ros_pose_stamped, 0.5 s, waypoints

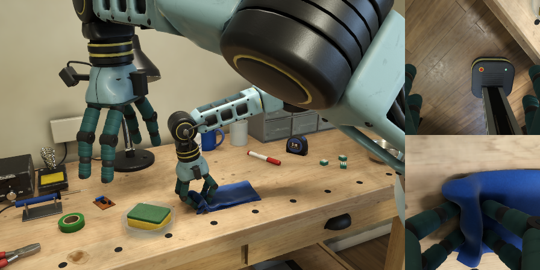R 571 -160 16, -12 -12 -99, -72 -68 17, 21, tips 19 -20 129, 19 17 129, -19 18 129, -19 -17 129. L 527 211 315, 0 0 -100, 0 -100 0, 112, tips 19 66 131, 19 -66 131, -19 -66 131, -19 66 131. Camera 225 620 524, 36 -86 -35, -93 -38 -3
right_pose: {position: {x: 0.5706, y: -0.1597, z: 0.0164}, orientation: {x: 0.915, y: -0.394, z: -0.031, w: 0.077}}
right_gripper: {position: 0.0209}
right_thumb: {thumb_x: 0.0185, thumb_y: -0.0197, thumb_z: 0.1294}
right_index: {index_x: 0.0186, index_y: 0.0173, index_z: 0.1293}
right_middle: {middle_x: -0.0186, middle_y: 0.0176, middle_z: 0.1292}
right_ring: {ring_x: -0.0186, ring_y: -0.0172, ring_z: 0.1294}
left_pose: {position: {x: 0.5270, y: 0.2110, z: 0.3152}, orientation: {x: -1.000, y: 0.000, z: 0.001, w: 0.000}}
left_gripper: {position: 0.1117}
left_thumb: {thumb_x: 0.0186, thumb_y: 0.0661, thumb_z: 0.1310}
left_index: {index_x: 0.0186, index_y: -0.0661, index_z: 0.1310}
left_middle: {middle_x: -0.0186, middle_y: -0.0661, middle_z: 0.1310}
left_ring: {ring_x: -0.0186, ring_y: 0.0661, ring_z: 0.1310}

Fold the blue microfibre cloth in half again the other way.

right_pose: {position: {x: 0.5646, y: -0.1648, z: 0.0156}, orientation: {x: 0.914, y: -0.393, z: -0.042, w: 0.094}}
right_gripper: {position: 0.0119}
right_thumb: {thumb_x: 0.0185, thumb_y: -0.0147, thumb_z: 0.1292}
right_index: {index_x: 0.0186, index_y: 0.0133, index_z: 0.1282}
right_middle: {middle_x: -0.0186, middle_y: 0.0122, middle_z: 0.1287}
right_ring: {ring_x: -0.0186, ring_y: -0.0122, ring_z: 0.1291}
left_pose: {position: {x: 0.5272, y: 0.2111, z: 0.3151}, orientation: {x: -1.000, y: 0.000, z: 0.000, w: 0.001}}
